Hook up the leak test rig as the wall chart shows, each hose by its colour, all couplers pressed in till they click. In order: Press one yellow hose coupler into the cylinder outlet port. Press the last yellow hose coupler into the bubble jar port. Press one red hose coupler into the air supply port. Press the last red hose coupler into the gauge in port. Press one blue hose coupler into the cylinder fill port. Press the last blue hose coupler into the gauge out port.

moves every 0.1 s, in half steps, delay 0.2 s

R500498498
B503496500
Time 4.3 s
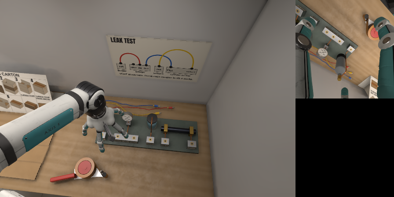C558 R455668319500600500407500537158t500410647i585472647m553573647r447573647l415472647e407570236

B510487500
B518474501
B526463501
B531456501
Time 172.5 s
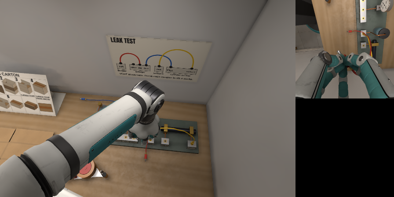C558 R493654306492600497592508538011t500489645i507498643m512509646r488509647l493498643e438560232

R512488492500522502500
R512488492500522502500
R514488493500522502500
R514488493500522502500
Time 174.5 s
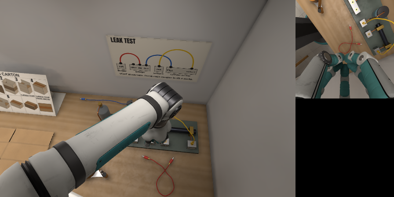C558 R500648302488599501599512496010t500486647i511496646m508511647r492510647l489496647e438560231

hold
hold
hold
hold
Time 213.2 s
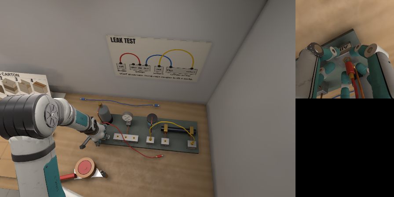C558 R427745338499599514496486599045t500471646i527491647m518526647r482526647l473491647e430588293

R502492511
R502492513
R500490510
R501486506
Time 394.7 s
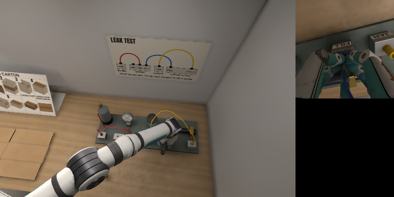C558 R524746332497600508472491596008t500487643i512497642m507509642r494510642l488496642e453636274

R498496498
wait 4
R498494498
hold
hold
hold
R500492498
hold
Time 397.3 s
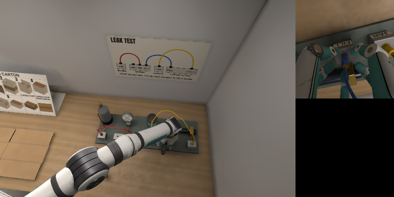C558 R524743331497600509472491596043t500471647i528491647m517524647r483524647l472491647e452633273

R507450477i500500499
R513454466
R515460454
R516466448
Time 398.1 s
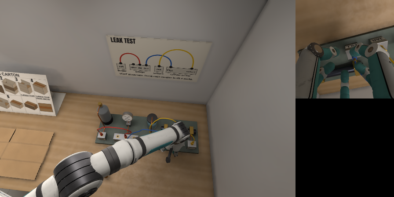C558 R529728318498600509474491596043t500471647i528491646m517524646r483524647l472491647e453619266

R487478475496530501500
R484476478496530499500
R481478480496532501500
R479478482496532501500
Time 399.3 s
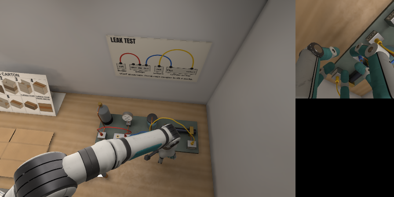C558 R516716307500600503541498591043t500471647i528491646m517524646r483524647l472491647e443597260

R463494503498524500500
R471494502498518500500
R483498503
R494498501
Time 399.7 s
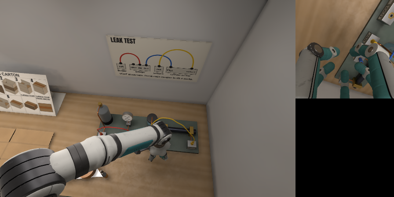C558 R509715308500600501556499583043t500471647i528491646m517524646r483524647l472491647e440594261

hold
hold
R488504498500504502500
R474512499499508506500
R459518500496512507500
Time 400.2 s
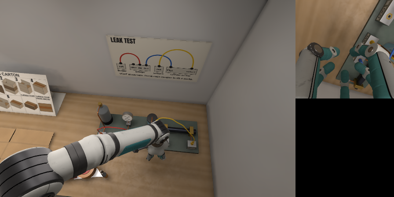C558 R507715308500600500558500581043t500471647i528491646m517524646r483524647l472491647e439593261

R449522498496516509500
R444524497496516509500
R442526497494516511500
R444526497494516511500
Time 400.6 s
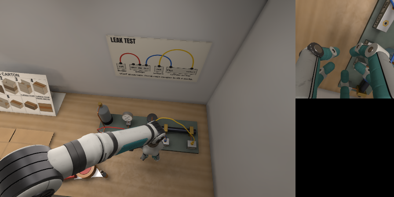C558 R498720308494600498566506575043t500471647i528491646m517524646r483524647l472491647e437593263

R444526495494516511500
R444524495492516511500
R442522495492516511500
R442522495492516511500
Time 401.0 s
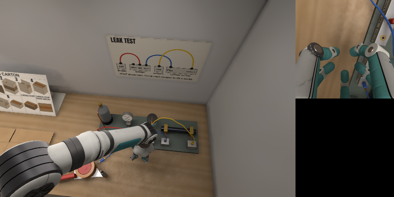C558 R487725308486599495573514567043t500471647i528491646m517524646r483524647l472491647e437594265

R442522495490514510500
R442522493490514508500
R440522492490514508500
R440520494490512510500
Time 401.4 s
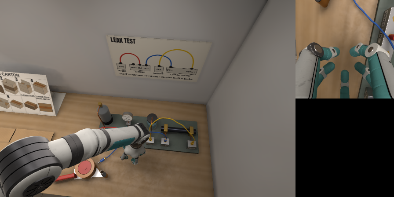C558 R475730307478597490579524557043t500471647i528491646m517524646r483524647l472491647e435595268

R442518497490510510500
R443518499492508511500
R443522499492506511500
R443524501491502513500
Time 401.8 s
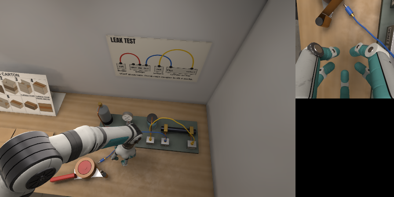C558 R462735306471594485582533547043t500471647i528491646m517524646r483524647l472491647e434596271

R442524505491498513500
R444524503491496513500
R447526500493496513500
R449530498493496513500
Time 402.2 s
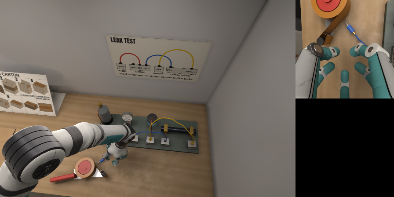C558 R449740307462590479579543543043t500471647i528491646m517524646r483524647l472491647e432600277

R449534498491496515500
R453538499491494515500
R456540497493494513500
R465534499496494511500
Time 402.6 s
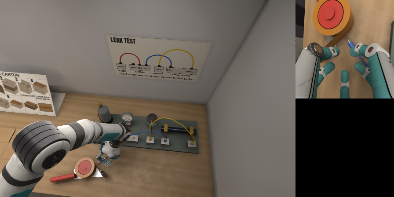C558 R437747307454585472573553543043t500471647i528491646m517524646r483524647l472491647e432607283

R476526499496494509500
R490514500
R496502497
hold
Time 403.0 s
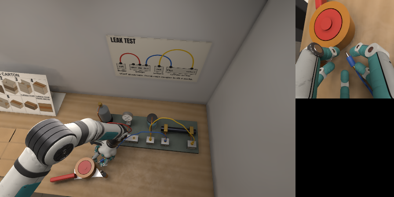C558 R430754307449579466566561544043t500471647i528491646m517524646r483524647l472491647e431616288

R500498498
hold
hold
R500500498
R502500498
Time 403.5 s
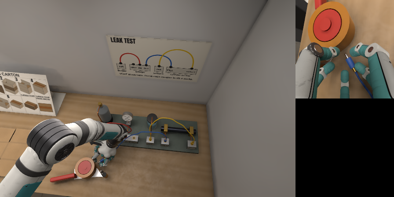C558 R429755307448579466566562544043t500471647i528491646m517524646r483524647l472491647e431617288

hold
hold
hold
R498502498
R496506497
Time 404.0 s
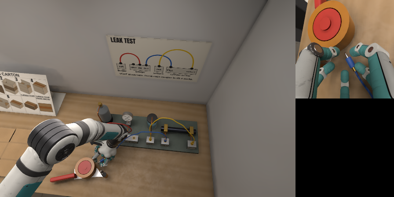C558 R430755307448579466566562544043t500471647i528491646m517524646r483524647l472491647e432617288

R494510497500498500500
R495512495
R497516495500498502500
R498516498
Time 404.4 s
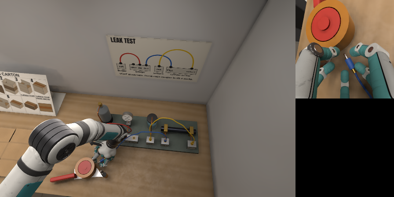C558 R429757307449579466565562544043t500471647i528491646m517524646r483524647l472491647e432618289

R500514500
R500508500
R500504498
hold
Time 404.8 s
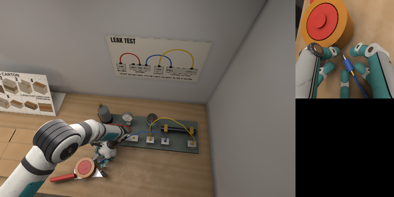C558 R429760307448578465564563544042t500471647i528491646m517524646r483523647l472491647e432621290

hold
R498500498
R498502498t500502500i499500501m499500501r501500501l502501500
Rt500505500i496501500m497497500r503498500l505502500
R501504496t500505500i496502500r503497500
R501504496t500505500i495502500m497497500r503497500l505502500
R502504498t500505500i495502500m497497501r503497501l505502500
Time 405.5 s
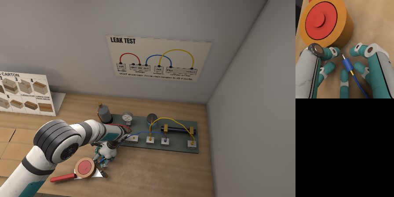C558 R429761307448578465564562544036t500474647i526491647m516521646r484520646l475492647e432622290

Ri495501500r499502501
Rt500502499i497501498m497499499r503499499l504501498
Rt500504497i494502496m495496496r505496496l507502496
Rt500506496i491503494m493494494r508493495l509503494
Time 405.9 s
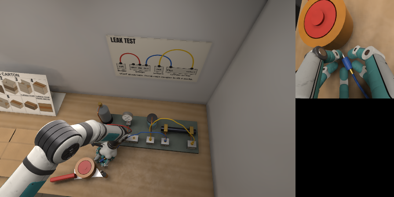C558 R429761307448578465564562544027t500479647i521493647m514516647r486516646l480494647e433623290

R500500498
Rt500505498m492495496r508494496l506502497
Ri498501500r507496497
Rt500501500l501500500
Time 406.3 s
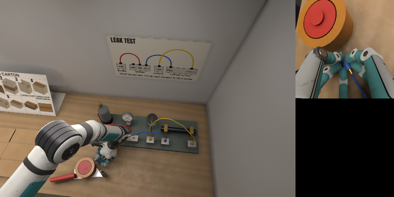C558 R429762307448578465564562544019t500484643i513496642m514513644r487512644l488496642e433623290

Rm493497497
Ri499500500
hold
hold
R500498498
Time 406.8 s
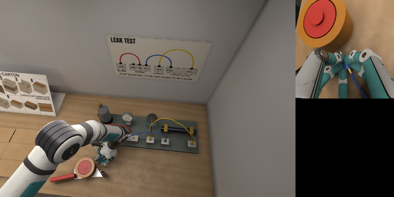C558 R429762307448578465564562544016t500486643i511496641m514511643r487511644l490496641e433623290

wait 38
R500496498t500499500i502500500m494500498r506499498l499500501
R500494498t500501500i500501500m493498498r507498498l500500501
Rr507498497l501500500
Ri499500500
Rm493498497
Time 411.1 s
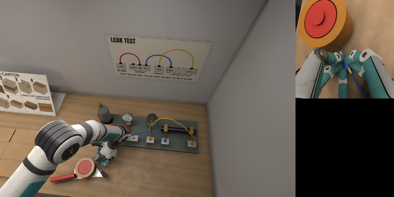C558 R429761307448578465564562544017t500486643i512496641m514511644r487511644l489496642e433622290

hold
hold
hold
R500494498
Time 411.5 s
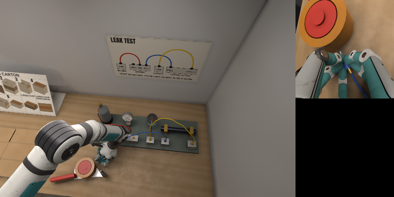C558 R429761307448578465564562544016t500486643i511496642m514511644r487510644l490496642e433622290

R500488498
R500484500
R502482500
R502480498
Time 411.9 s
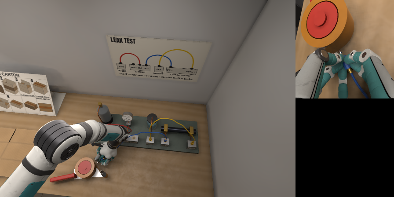C558 R430760307448578465564562544016t500486643i511496642m514511644r487510644l490496642e433621290

R505482497
R502488498
hold
hold
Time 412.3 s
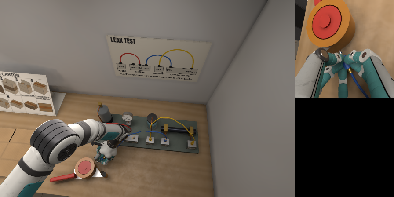C558 R430756307448578465564562544016t500486643i511496642m514511644r487510644l490496642e432619289

hold
R500498498
R500496498t500504497i495502497m490494494r510494494l505502497
R503490496i494502496m489493494l506502496
R503486496r510493494
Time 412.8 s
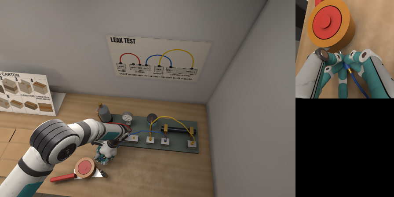C558 R430756307448578465564562544016t500486643i511496642m514511644r487510644l490496641e432618288

R503486496t500503498
R503490496m490494494
hold
R500496498
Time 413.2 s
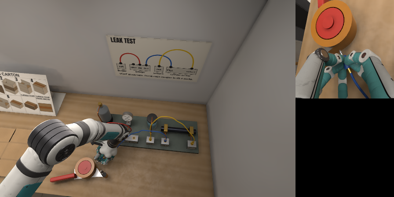C558 R431754307448578465564562544014t500488642i510497641m513510644r487509643l491497641e432617288

hold
hold
hold
hold
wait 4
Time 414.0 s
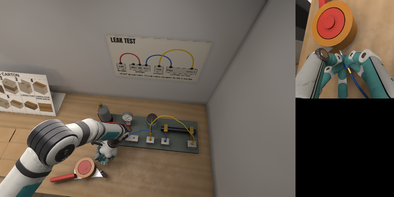C558 R431753306448578465564562544014t500488642i510497641m513510643r487509643l491497641e432616287

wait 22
R500498498500500498500
R504496499503500496500
R508492500505500493500
R512488500511500488500
R516484501514498482500
R518484502514498482500
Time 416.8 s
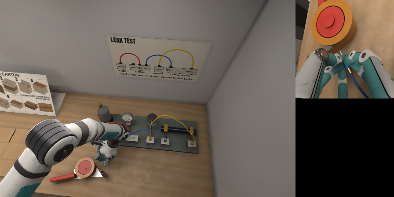C558 R432753307450580467566560545014t500488642i510497641m513510643r487509643l491497641e432614287

R518484502514498482500
R518484500514498482500
R516484501514498482500
R516484501512498482500
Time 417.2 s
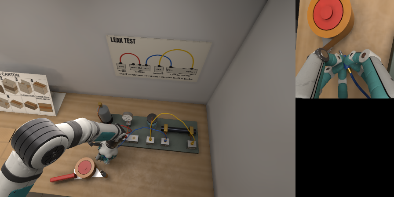C558 R436750307462589474572546551014t500488642i510497640m513510643r487509643l491497641e429606283

R518484502514496480500
R520484502514496480500
R520484504514496482500
R520484504514496482500
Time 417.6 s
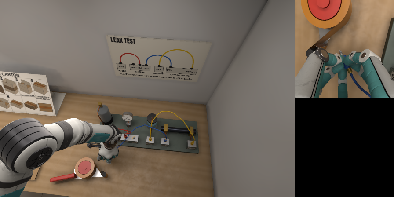C558 R441747308477596484577528558014t500488642i510497640m513510643r487509643l491497641e425596279

R520484504514496482500
R520484504514496482500
R521484506514496482500
R521486506515496485500
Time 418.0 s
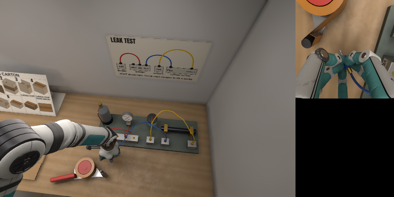C558 R445744310488599492578514561014t500488642i510497640m513510643r487509643l491497641e423592276

R519486506515496485500
R521486506516496483500
R521486506516494483500
R519488506515494485500
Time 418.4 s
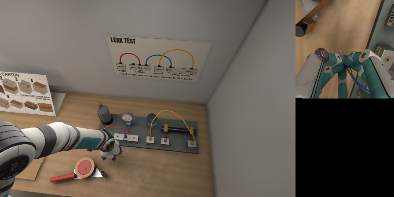C558 R451741312502600504576496565014t500488642i510497640m513510643r487509643l491497641e421587272

R521488508515494485500
R521488506515494485500
R521488508517494485500
R521488508517494487500
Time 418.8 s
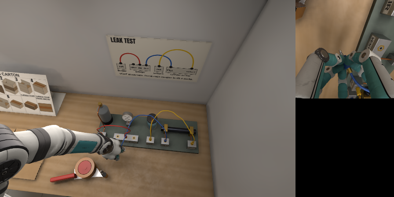C558 R456739314514598516572479566014t500488642i510497640m513510643r487509643l491497641e420585270

R521488508517492487500
R521490508517490487500
R518490510516492489500
R511494504509496494500
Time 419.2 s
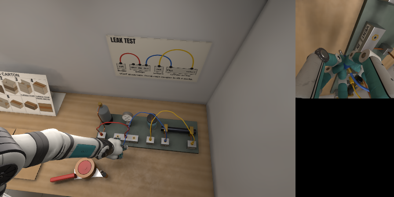C558 R460736317522593528565464567014t500488642i510497640m513510643r487509643l491497641e421584268

hold
R500498498
hold
hold
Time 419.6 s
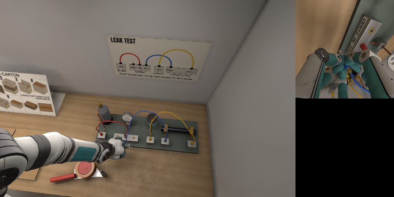C558 R462736318525591534562458566014t500488642i510497640m513510643r487509643l491497641e422584268

hold
hold
hold
hold
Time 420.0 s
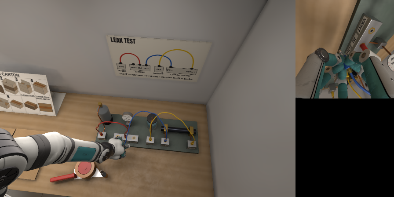C558 R462735318525591534562458566014t500488642i510497640m513510643r487509643l491497641e422584268

hold
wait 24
R509496504507494495500
R517494509514490491500
R520494512516488489500
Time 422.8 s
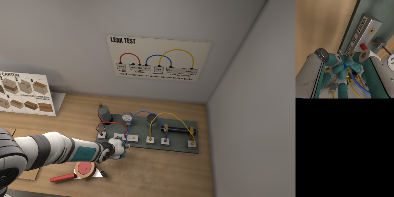C558 R462735318525591534562458566014t500488642i510497640m513510643r487509643l491497641e422584268

R520494514516486489500
R520496514514484491500
R520498514514484491500
R520498514514484491500
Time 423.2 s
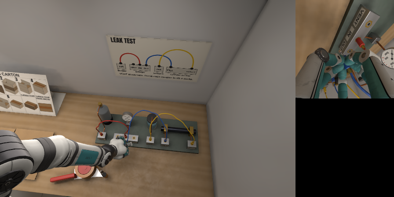C558 R467734322528583547551445567014t500488642i510497640m513510643r487509643l491497640e426586267

R516498513512482492500
R516498513510482492500
R517498518512482492500
R515500519512482492500
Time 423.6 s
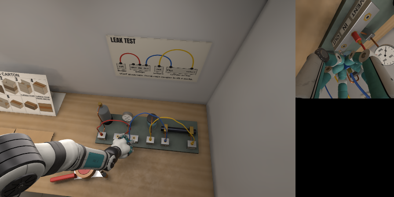C558 R471734325526577558538436567013t500488642i510497640m513510643r487509643l491497640e431590267

R515502519512482492500
R514506521509482494500
R514512521509482494500t500504498i495502497m489493494r511494494l506502497
R509514518507484495500
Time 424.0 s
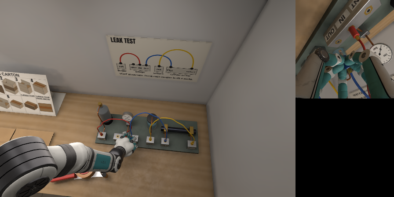C558 R474735330522571567525429566013t500488642i510497640m513510643r487509643l491497640e436595267

R506510511505490497500
R503502505i494502498
Rt500505498i494502497r511493494
R498498500
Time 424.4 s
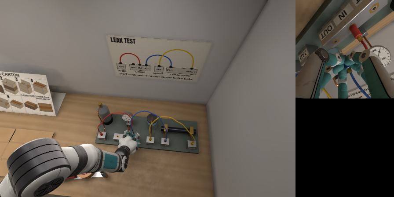C558 R476737334518567572517426565013t500488642i510497640m513509644r487509643l491497641e439599268

Rl507502496
Ri494502496m488493493r512493493
Rt500505497i493502496m488492493
hold
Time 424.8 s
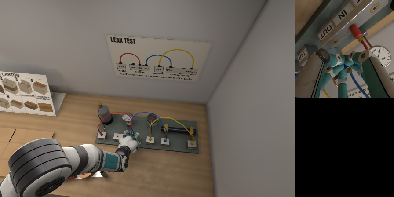C558 R476737334518567572517426565013t500489643i509497641m513509644r487509644l491497641e439599268

hold
Rl507503496
Rr512492493
hold
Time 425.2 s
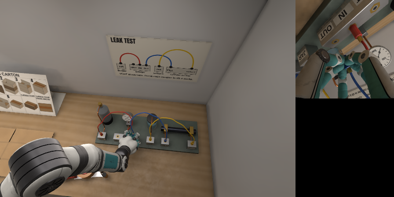C558 R476737334518567572517426565013t500489643i509497641m513509644r487509644l491497641e439599268

hold
Rt500506497
hold
hold
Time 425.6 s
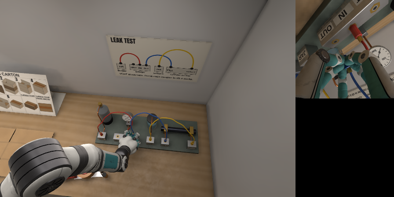C558 R476737334518567572517426565012t500489643i509497641m513509644r487509644l492497641e439599268

hold
Rl508503495
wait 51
R500500498498498500500
R500504498496498499500
R498508500494500501500
R498512500491500502500
